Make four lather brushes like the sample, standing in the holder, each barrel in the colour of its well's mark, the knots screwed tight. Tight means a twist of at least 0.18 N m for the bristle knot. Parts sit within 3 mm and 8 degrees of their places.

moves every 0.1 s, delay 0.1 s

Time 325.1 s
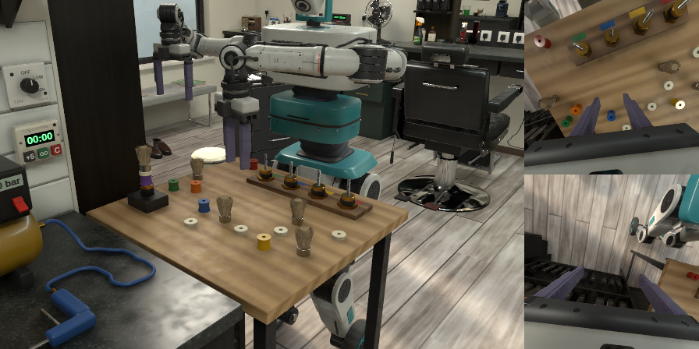C523 R427605656500600500579500439128e437571722 L483621534501600500559500419055e557556526

L464503479499503501500
L470514483499503501500
L477524488499502501500
L487534494
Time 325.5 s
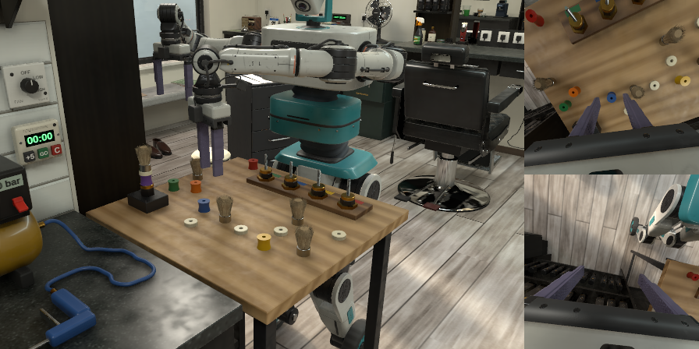C523 R426605656500600500579500439128e437571722 L468623526501600501555500416055e542558535

L495539499
L498537500
L498530500
L498521499e498507502
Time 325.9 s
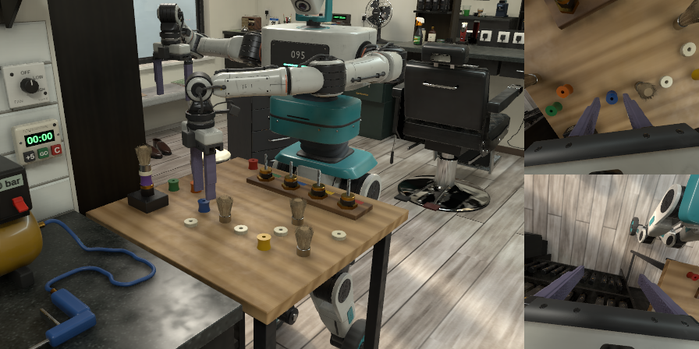C523 R427605656500600500579500439128e437571722 L465639525501600500554500416055e538567537

L499513498
hold
L500502499
hold
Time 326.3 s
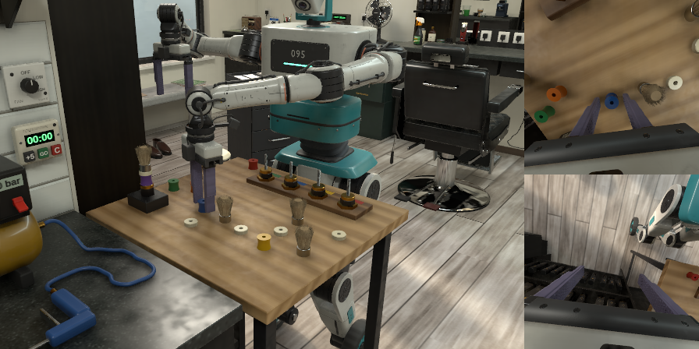C523 R427605656500600500579500439128e437570722 L464645524500600500554500416055e538570538

hold
L500502501
L500504501
L499505501
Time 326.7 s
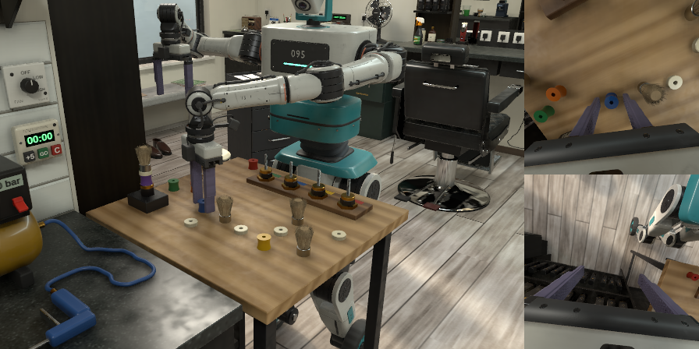C523 R427605656500600500579500439128e437570722 L464645524500600500554500416055e538570538

L499504501
hold
hold
L500500500500501500460
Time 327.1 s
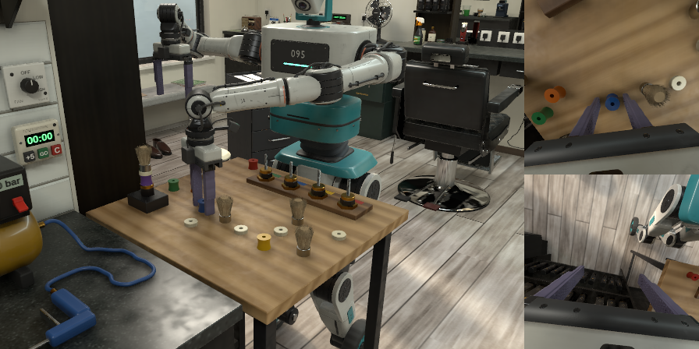C523 R426605656500600500579500439128e437570722 L464647525500600500554500416055e537571539

L500500500500501500460
L500500500500500500460
hold
L500500500500500500466
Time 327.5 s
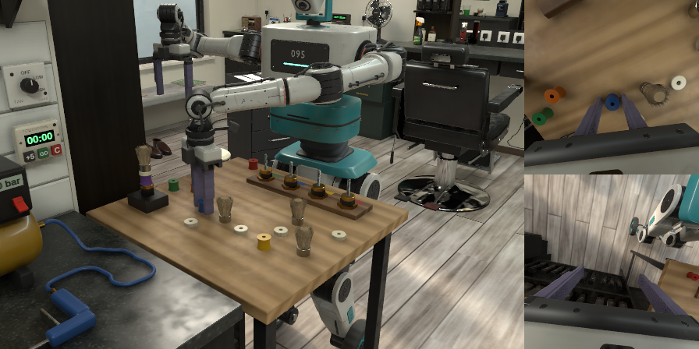C523 R426605656500600500579500439128e437570722 L464647525500600500554500416034e537571539

hold
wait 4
L499495500
L499488500
L500478500
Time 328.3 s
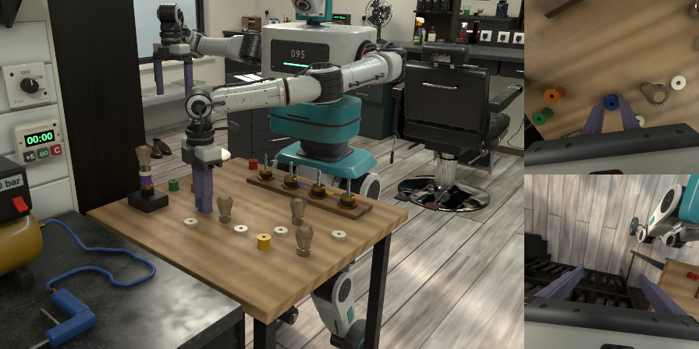C523 R426605656500600500579500439128e437570722 L464646524500600500554500416031e537570539

L501470499
L501462499
L503458500
L510462505500499500500e511477493
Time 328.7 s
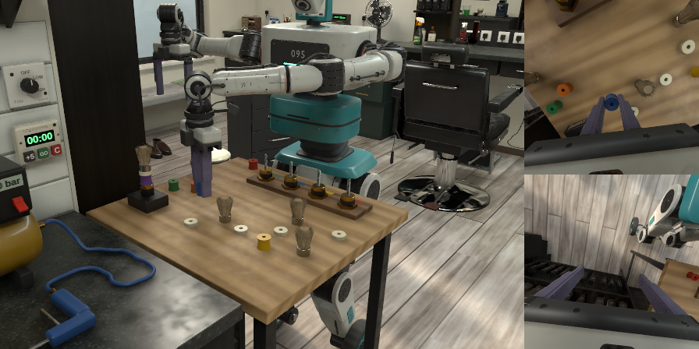C523 R427605656500600500579500439128e437570722 L464634524500600500554500416031e538564538

L518470511500498500500
L529483516500497499500
L538494519501497499500
L542500520501496499500
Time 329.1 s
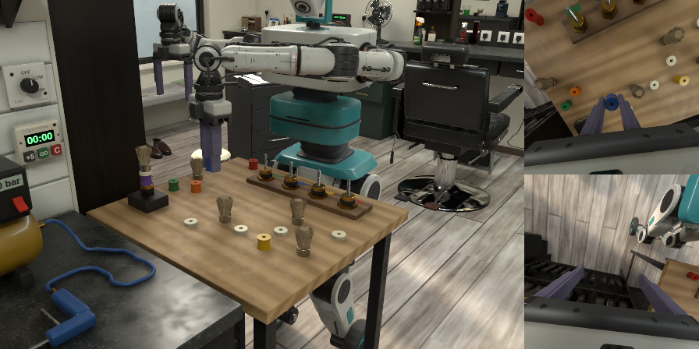C523 R426605656500600500579500439128e437571722 L472620528500600498556499417031e547556532

L543500520501496499500
L542500521501496499500e537495485
L542500522502496499500e534495488
L541500523501497499500e532497491
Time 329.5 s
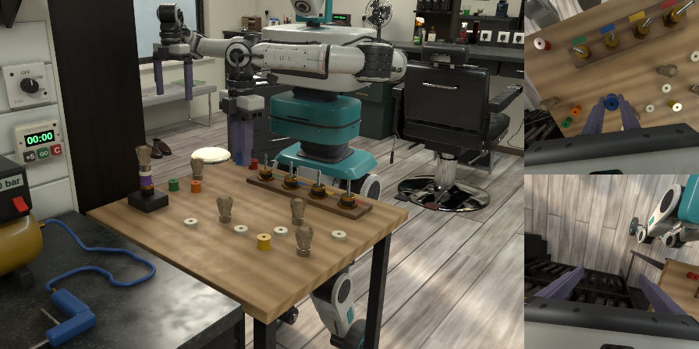C523 R426605656500600500579500439128e437571722 L490620537500600498561499421031e564554524

L541501523501497499500e531499493
L540500522501496499500e530499495
L539499521501496499500e529498496
L535501519501497499500
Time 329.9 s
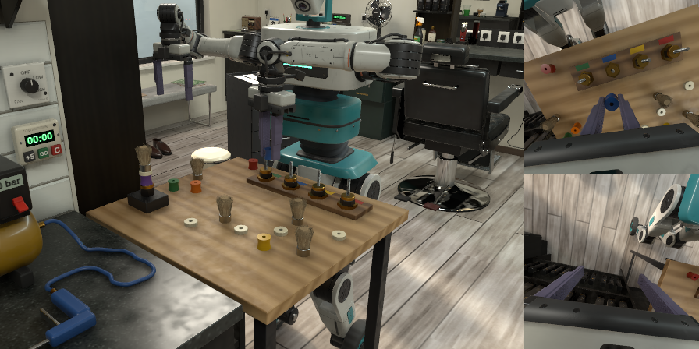C523 R426605656500600500579500439128e437571722 L508620547500600499565499424031e578553520

L529505517501497499500
L517510511
L505511504
L500507501
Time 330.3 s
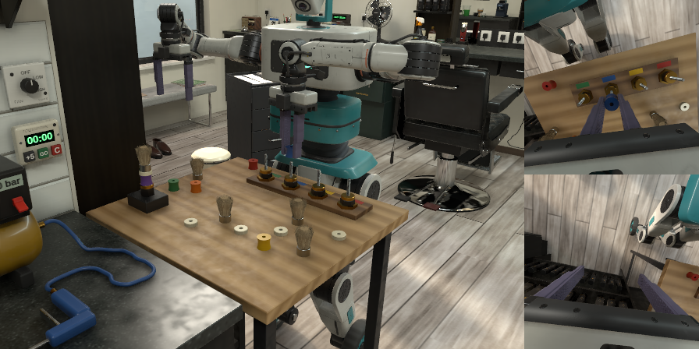C523 R427605656500600500579500439128e437571722 L520621553500600499568499427031e587554519

hold
hold
L499502499
L499503499
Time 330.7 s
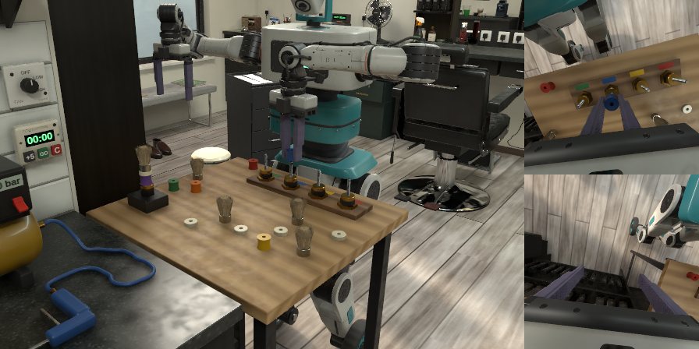C523 R427605656500600500579500439128e437571722 L520624554501600500568499427031e586555519

L500502499
hold
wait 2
L499502500
L499504499
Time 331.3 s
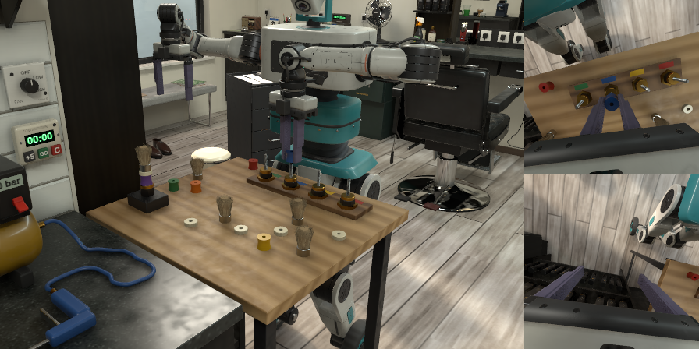C523 R426605656500600500579500439128e437571722 L520624553501600500568499427031e586555519

L499504499
L500504499
L500505500
L499505500
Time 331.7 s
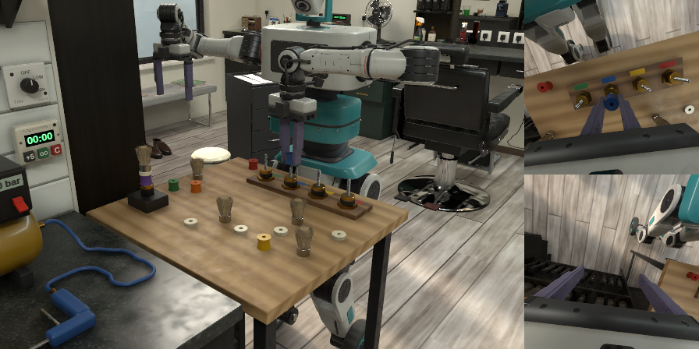C523 R427605656500600500579500439128e437571722 L520626553501600500568499427031e586556519

hold
hold
hold
L501503499
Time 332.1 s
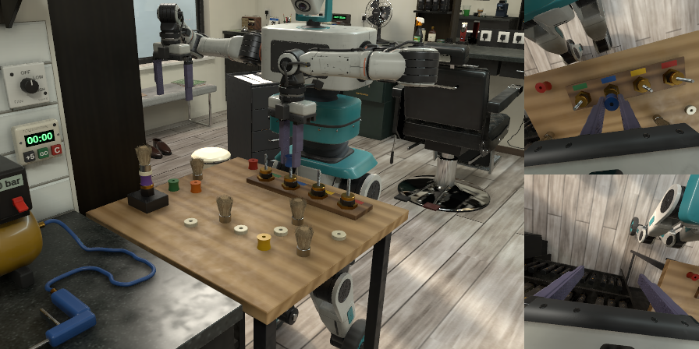C523 R426605656500600500579500439128e437571722 L520627553501600500568499427031e586557519

L501507499
L501510500
L500511501
L500511501
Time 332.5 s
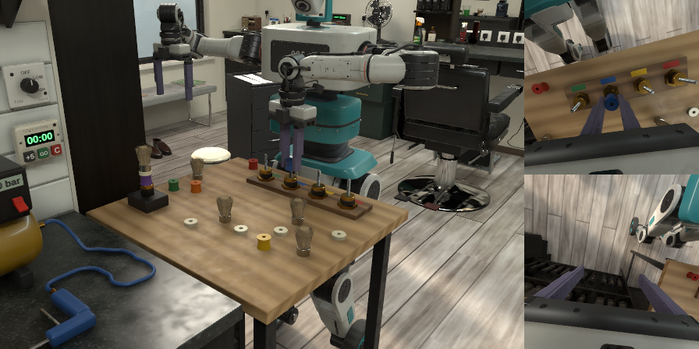C523 R427605656500600500579500439128e437571722 L520631553501600500568499427031e586558519

L500510500
L500509500
L500508500
hold
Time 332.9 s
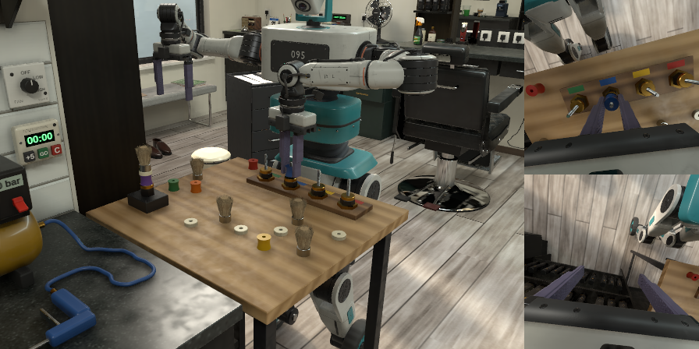C523 R427605656500600500579500439128e437571722 L520635553501600500568499427031e586560519

hold
hold
L500500499500500501523
hold
hold
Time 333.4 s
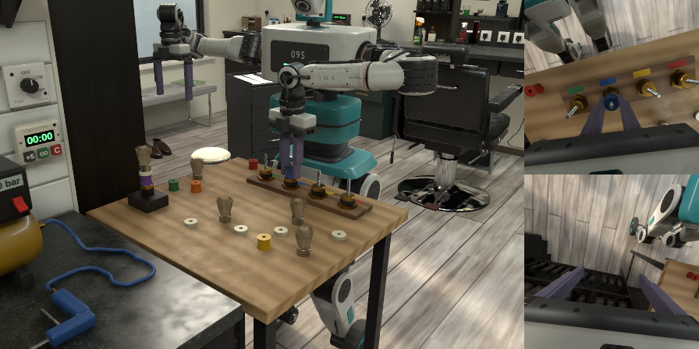C523 R426605656500600500579500439128e437571722 L520636553500600500568500427031e586561518

hold
hold
L500500500
hold
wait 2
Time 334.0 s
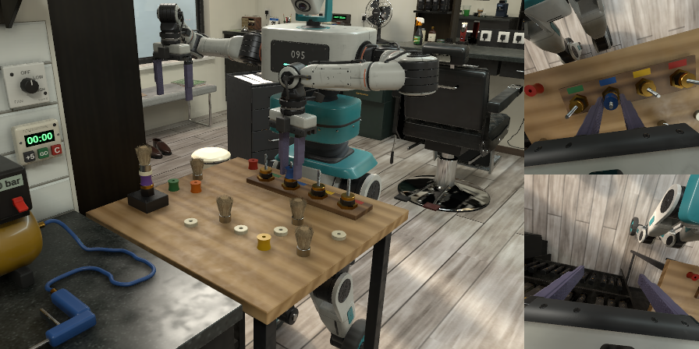C523 R427605656500600500579500439128e437571722 L520636553500600500568500427049e586561518

hold
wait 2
L500495500
L500489500
L499479500e500486502
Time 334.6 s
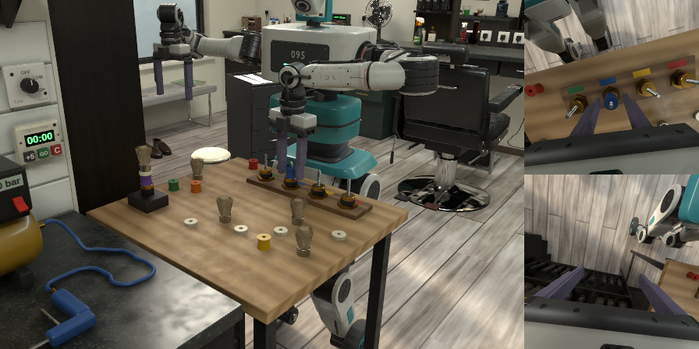C523 R426605656500600500579500439128e437571722 L520635553500600500568500427054e586561519

L497470500
L488470500499503500500
L478475501499505501500
L467486503499507501500
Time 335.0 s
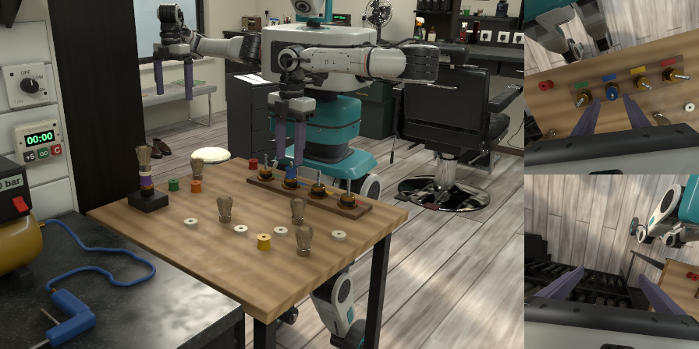C523 R427605656500600500579500439128e437571722 L518624553499600499567500425054e585555519

L460495504498509502500
L456499503498510502500
L454499501498509503500
L455500502498509503500e467499511
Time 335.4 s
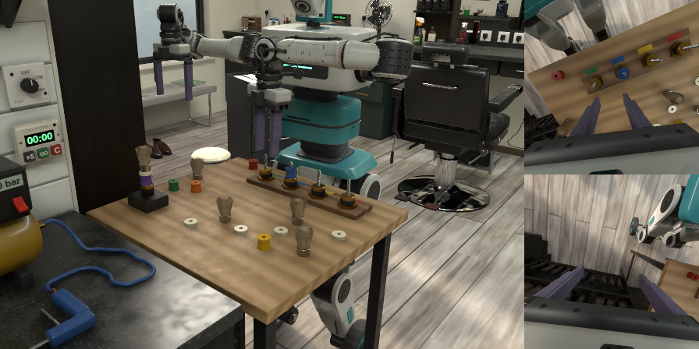C523 R426605656500600500579500439128e437571722 L501620554497600497556499417054e570553522

L456500502498510504500e469499512
L456501501498510504500e470501513
L456502501499509504500
L456502501499509504500
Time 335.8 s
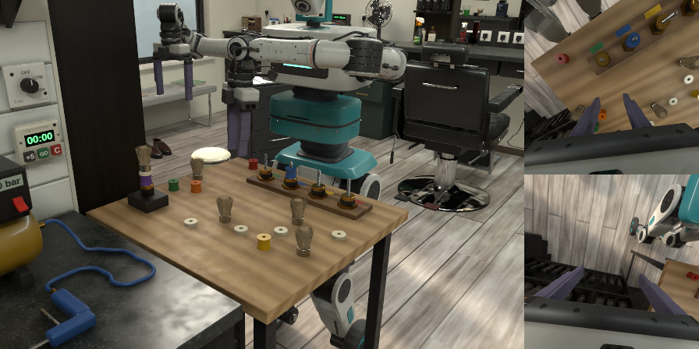C523 R427605656500600500579500439128e437571722 L481620555493600496544499410054e555553528

L455501500499510504500
L455501500498510504500
L456501501498509504500
L455500503499509504500
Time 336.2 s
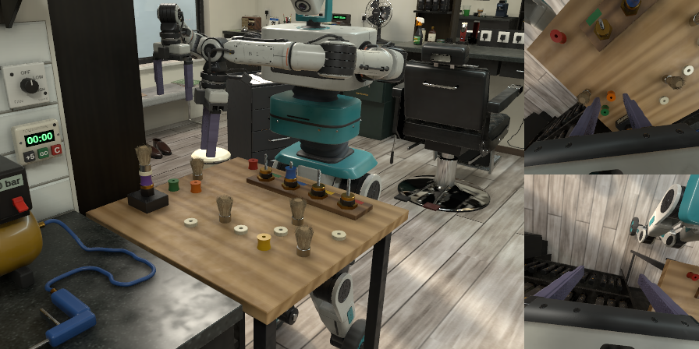C523 R427605656500600500579500439128e437571722 L462620556488599496530500405054e542556536

L455501503499509504500
L460509501499508504500
L467520499499507503500
L480532498499504502500e488516515
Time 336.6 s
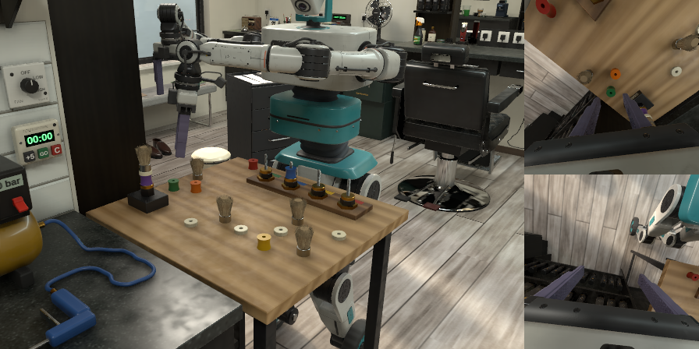C523 R426605656500600500579500439128e437571722 L443622557483599497517500401054e529559548

L492540499e496518504
L498539499e501519498
L500532499
L501522499
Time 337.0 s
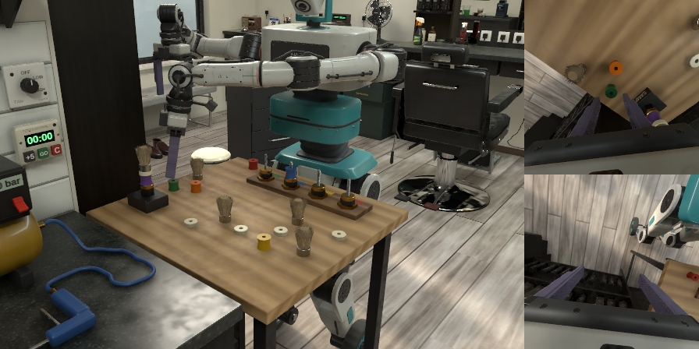C523 R427605656500600500579500439128e437571722 L438637557482598497514500401054e525567553

L501514500
L500507500
hold
hold
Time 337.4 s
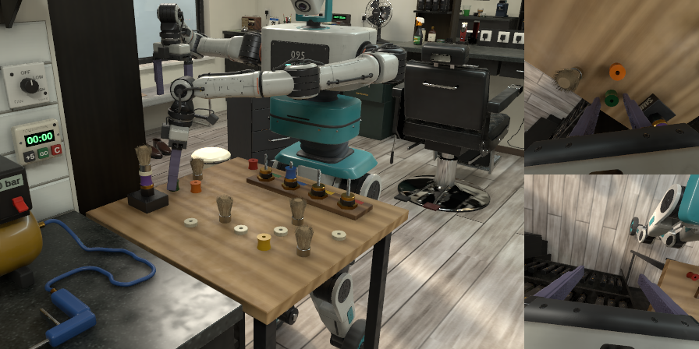C523 R427605656500600500579500439128e437571722 L438644557482598497514500401054e525571553

hold
L501501499
L501503499
L501505500
L500505501
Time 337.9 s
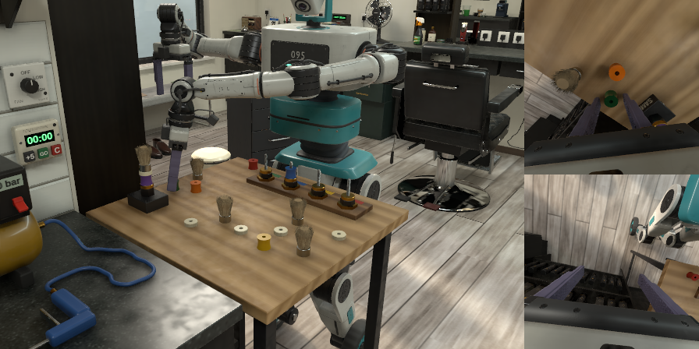C523 R427605656500600500579500439128e437571722 L438645557482598497514499401054e525571552

L500503500
hold
L500500500500500500460
L500500501500500500460
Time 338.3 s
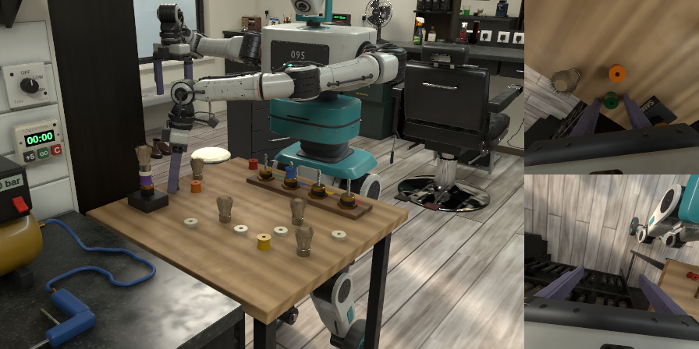C523 R426605656500600500579500439128e437571722 L438646557482598497514499401054e525572552

L500500500500500500460
L500500500
L500500500500500500460
hold
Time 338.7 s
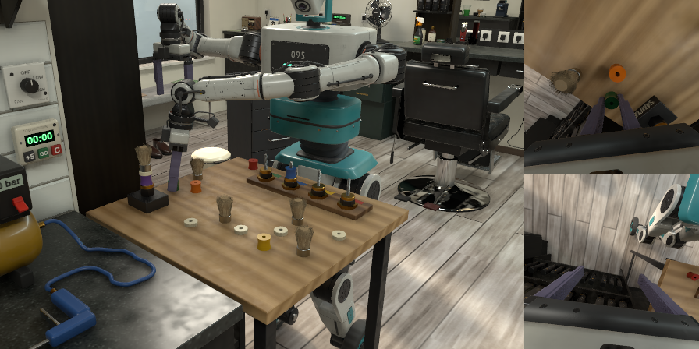C523 R427605656500600500579500439128e437571722 L438646557482598497514499401031e525572552

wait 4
L500496500
L501489500
L501478500
L500469501
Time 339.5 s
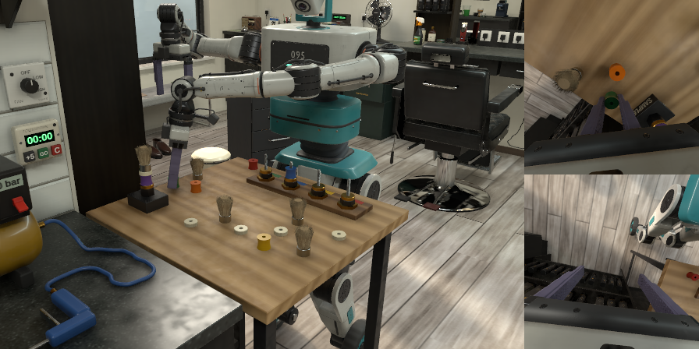C523 R426605656500600500579500439128e437571722 L439643557481598497514499401031e526571552

L500462501e501478500
L502459501e502475499
L513463502500498500500e511477488
L526470503500496500500
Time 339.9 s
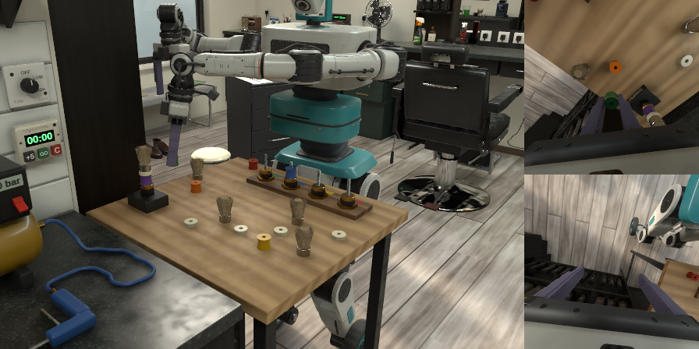C523 R426605656500600500579500439128e437570722 L439628557481598497514499401031e526562551

L536482505501494500500
L541493507501492499500
L544499508501492499500
L546501507501492499500
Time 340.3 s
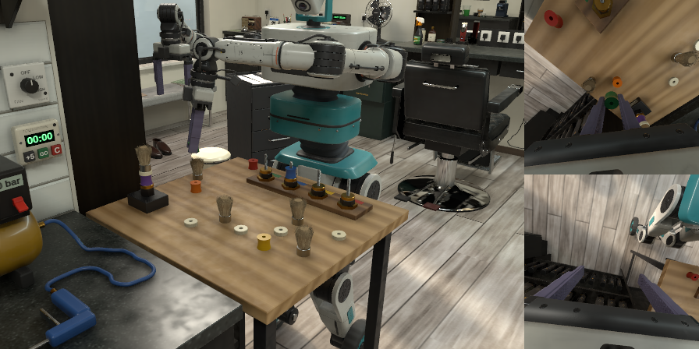C523 R427605656500600500579500439128e437571722 L456619560481598494524499403031e537556539

L545500507501492499500e529492481
L544499507500491499500
L545499507500491498500
L547499507501492498500
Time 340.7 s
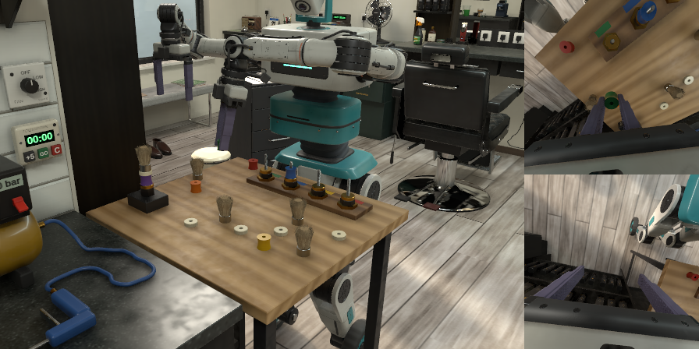C523 R426605656500600500579500439128e437571722 L475619563481598492536499407031e551552530

L547499508501492499500
L545500510500492499500
L541504509500492499500
L534507506501494499500e520498494
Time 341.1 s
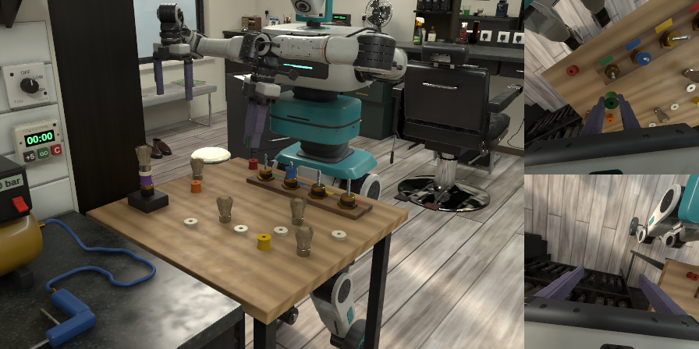C523 R427605656500600500579500439128e437571722 L495618567483598490547499412031e563550525

L521510503501497499500
L508510502
L501507501
hold
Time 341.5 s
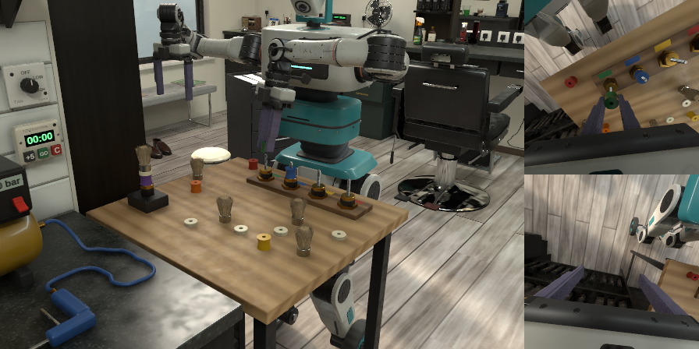C523 R427605656500600500579500439128e437571722 L503622568484598490551499414031e568551523

hold
hold
L499503500500499500500
L499505500
hold
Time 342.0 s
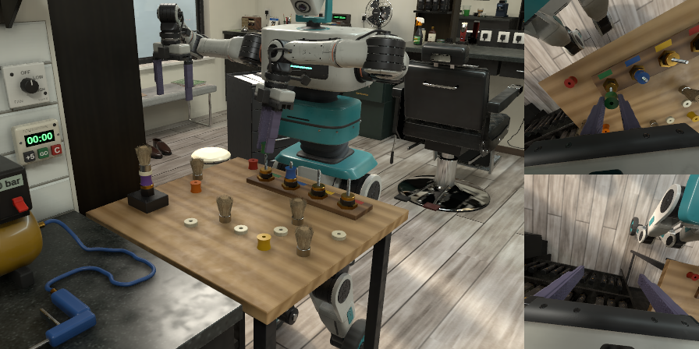C523 R427605656500600500579500439128e437571722 L502623568484598490551499414031e568551523

L500501500
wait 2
L500501500
L499503499
L499504499
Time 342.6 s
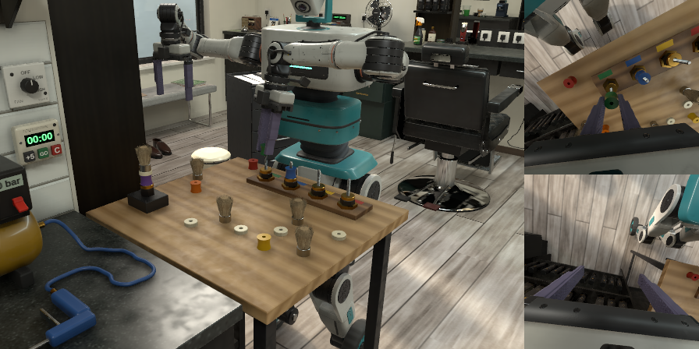C523 R426605656500600500579500439128e437571722 L502624568484598490551499414031e567552523

L500504499
L501504499
L500503499
hold
